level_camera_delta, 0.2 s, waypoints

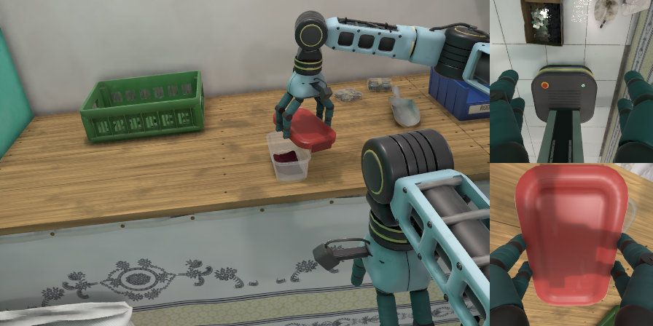R 96 468 911, -8 100 4, -92 -6 -39, 91, tips 19 -53 131, 19 54 132, -19 54 132, -19 -53 132. L 137 461 361, 0 100 0, -7 0 100, 112, tips 19 66 131, 19 -66 131, -19 -66 131, -19 66 131. Camera 581, -5 52 85, 100 9 0

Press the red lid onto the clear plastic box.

R474505497499524504485t500532499i500451494m500452495r500548495 L500500500500500500500
